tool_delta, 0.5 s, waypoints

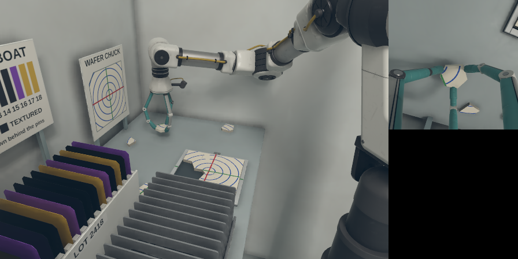R -117 489 954, 0 100 1, -46 1 -89, 46, tips 0 -28 199, 26 16 199, -25 15 199. Base. Camera 1337, 1 47 88, 100 -1 0

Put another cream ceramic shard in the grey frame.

R665636498500501556485t500513497i483489495m516490495 B500500500
